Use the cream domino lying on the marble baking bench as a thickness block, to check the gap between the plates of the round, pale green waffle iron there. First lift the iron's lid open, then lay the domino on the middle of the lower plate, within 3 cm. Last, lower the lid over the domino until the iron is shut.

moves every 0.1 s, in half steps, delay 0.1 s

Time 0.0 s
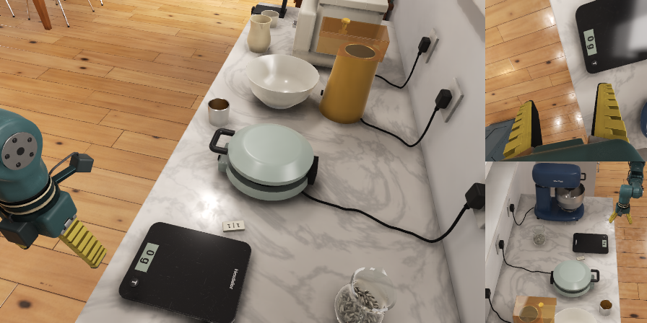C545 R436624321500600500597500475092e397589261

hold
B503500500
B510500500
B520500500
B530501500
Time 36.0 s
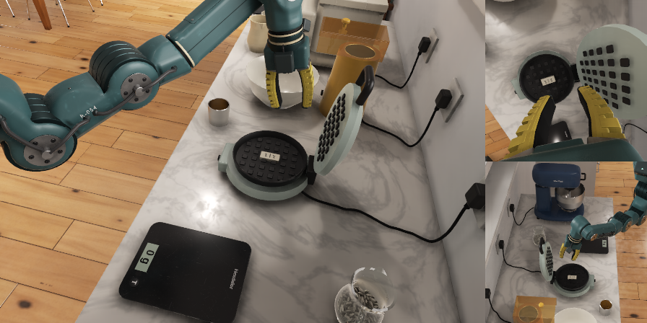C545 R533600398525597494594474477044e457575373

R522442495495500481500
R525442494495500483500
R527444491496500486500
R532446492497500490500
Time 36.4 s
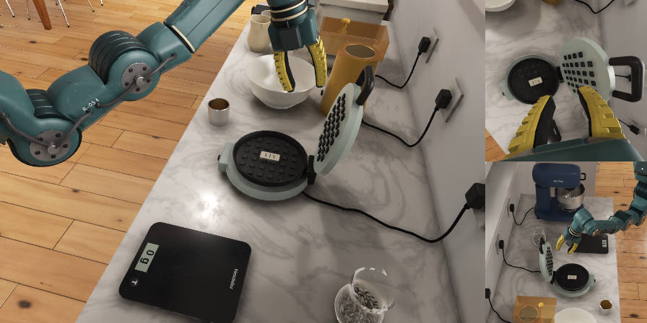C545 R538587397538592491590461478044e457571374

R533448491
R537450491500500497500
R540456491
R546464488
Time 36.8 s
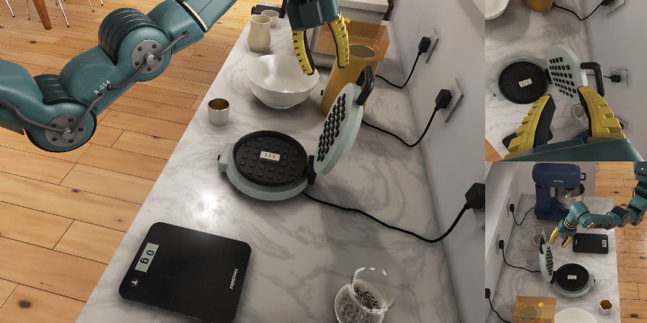C545 R545577395541591489588458479044e462563376

R551470487
R551486484e536472500
R550500486
R544516486
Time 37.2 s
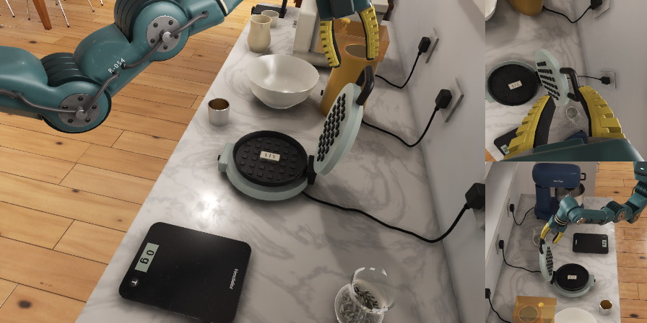C545 R556572392540591489588458479044e470554376

R536524490501500498500
R525530494
R518528497
R512526497
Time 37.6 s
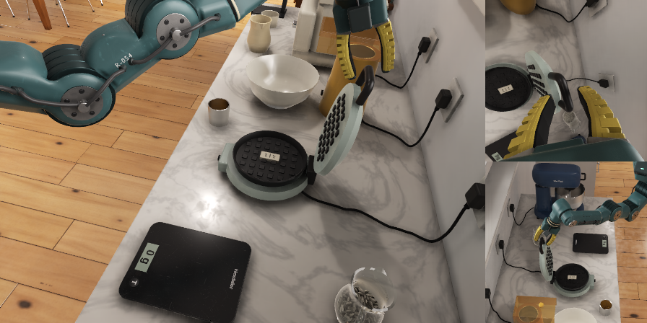C545 R563577390541591490588458478044e474552375

R508522496
R505516497
R504510498
hold
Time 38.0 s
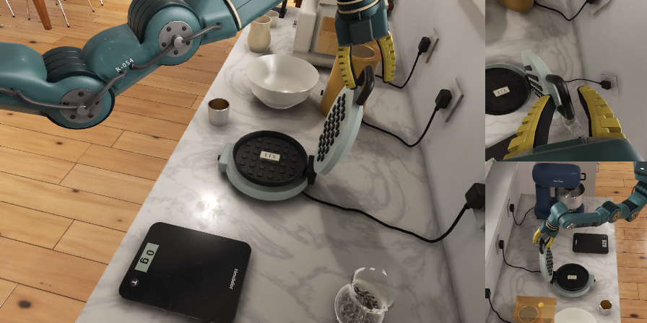C545 R565581389541591490588458478044e475555374

hold
hold
R500500500500500500464
hold
hold
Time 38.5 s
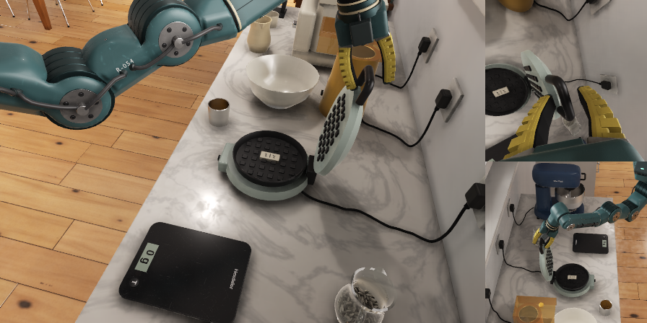C545 R565581389541591490588458478040e475555374

hold
hold
hold
R499498502500500500497
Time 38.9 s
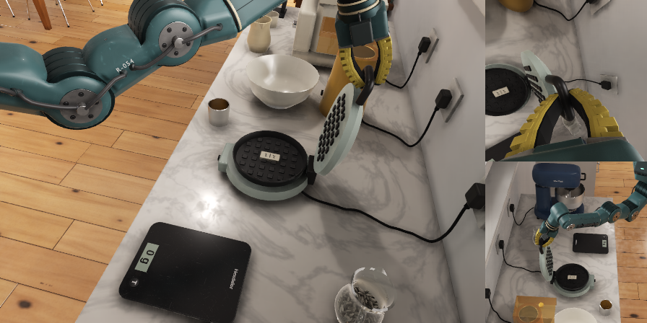C545 R565581389541591490588458478011e475555374

R496498502500500500497
R490496503500500497497
R488496503
R483496505500500497500
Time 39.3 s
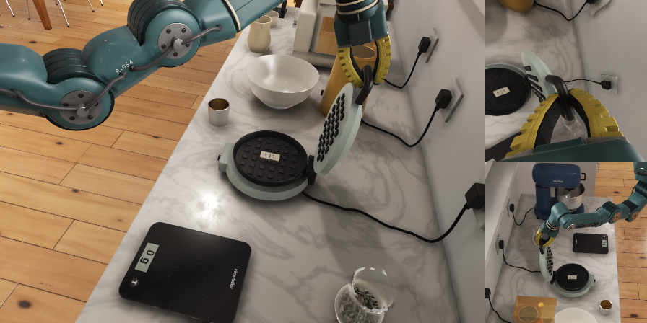C545 R564581389542590490588457478011e474556374

R478494505498500496500
R471494508498500496500
R468494508498500496500
R464494510498500493500
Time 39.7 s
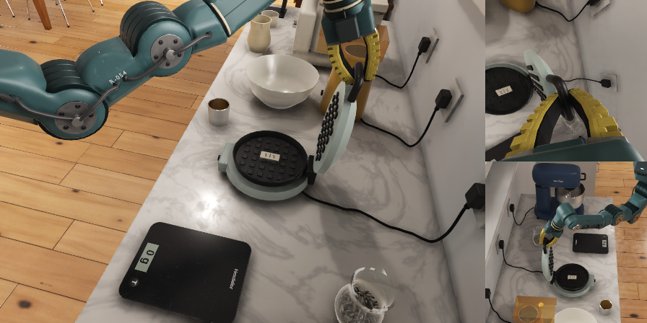C545 R559580390544589489586454479011e470560375

R458496510498500493500
R454498512498500493500
R450500514497500490500
R448502517497500490500
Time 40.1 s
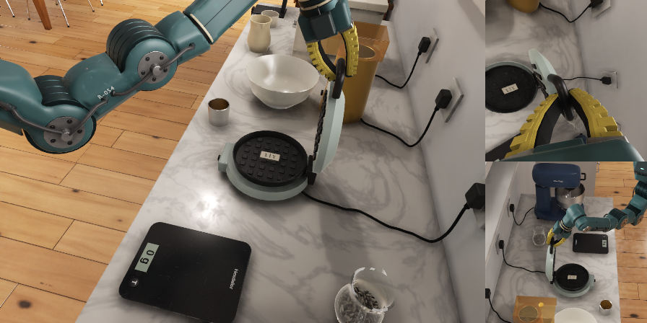C545 R551580392549586488584449479011e463568375

R447504519497500490500
R448506517497500490500
R446510516499500492500
R448512514499500492500
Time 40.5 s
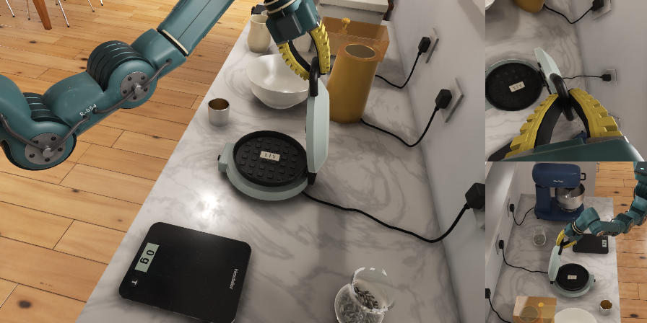C545 R539582395556581486579442481011e454577375

R448514514497500490500
R448516514497500490500
R449518513497500490500
R452520513497500490500
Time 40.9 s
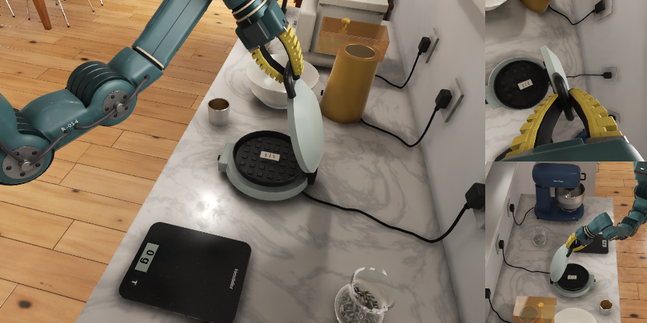C545 R528585398562577485575436482011e444586373

R452524513496500492500
R453526511496500492500
R453530511497502490500
R456532511497502490500
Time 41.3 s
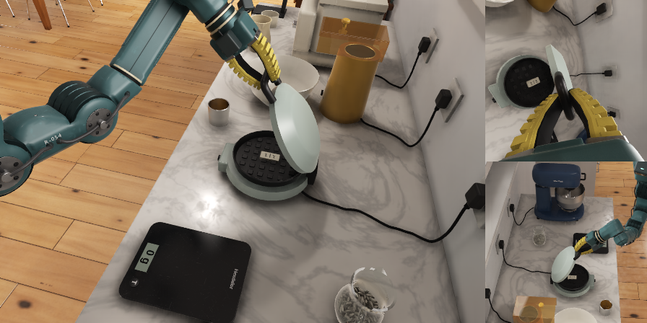C545 R518591400568571484569430483012e435594370

R457536512496500492500
R460538512496500492500
R462542513499500492500
R463544511499500492500
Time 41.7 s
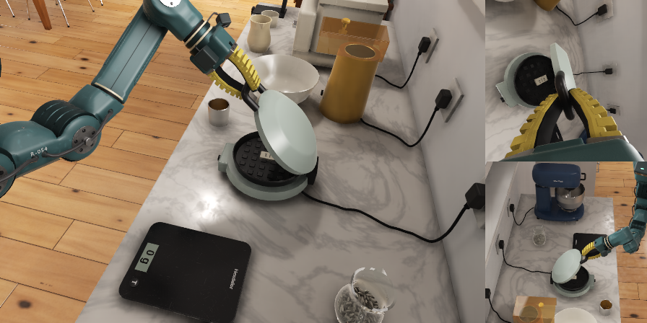C545 R509599403573565482564424484012e428600365

R463548511497500490500
R466548511497500490500
R470548509496500492500
R473548509496500492500
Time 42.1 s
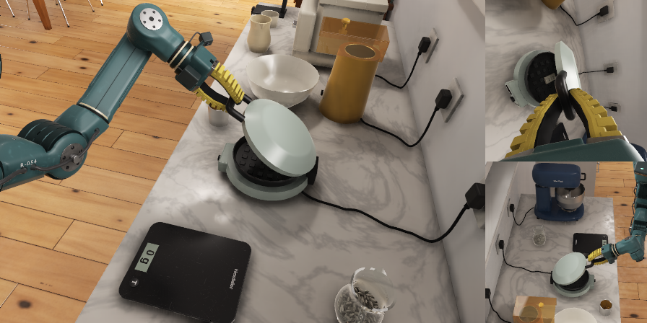C545 R502609404578559481557419486012e422606359

R473552509497500490500
R475550508499500492500
R479548507498500493500
R482544506498500493500
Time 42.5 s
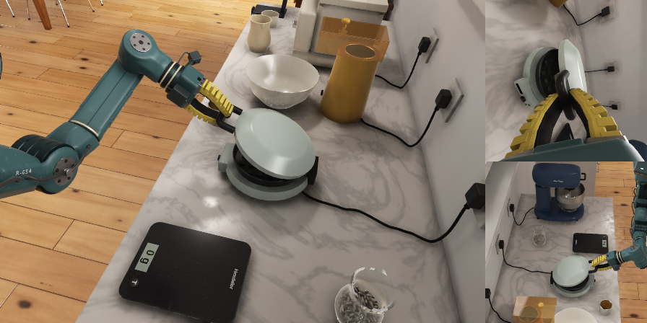C545 R497619406582553480551415487012e419611354

R485538506498500493500
R488534506499500494500
R491530505500500497500
R491524505500500497500
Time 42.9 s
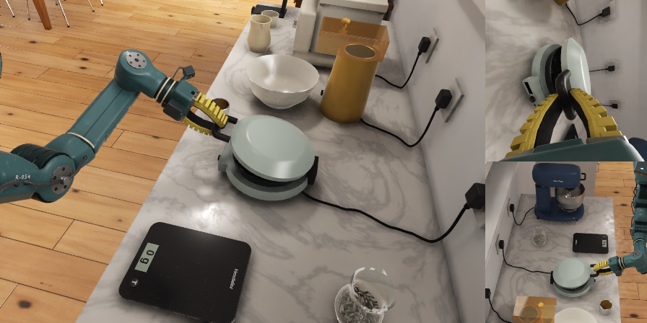C545 R495628406585548479546412489012e417613352

R492518504
R493516505498500499500
R493514505
R495508503500500500500
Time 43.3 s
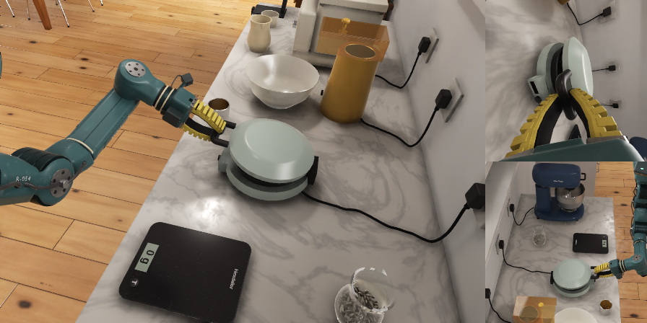C545 R494632406587545479544411489012e417615351

hold
hold
hold
R495504503
R495508503500500500500
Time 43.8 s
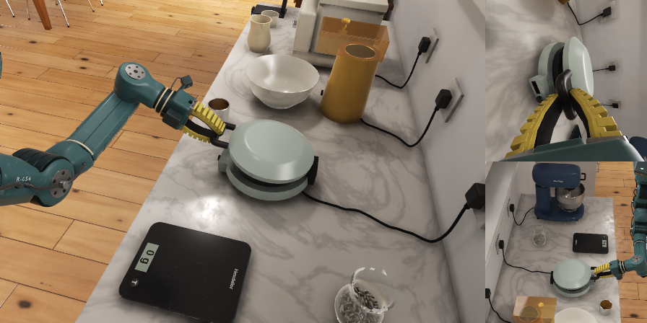C545 R494633406587545479543411489012e417615351

R495510503
R495510503500500500500
R495510503
R495510503500500500500
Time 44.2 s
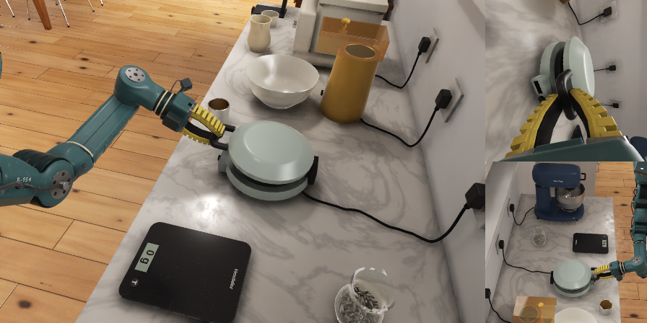C545 R494635406587544478543410490012e417615351

R495510503
R496510505498500499500
R496510505
R496508505500500500500
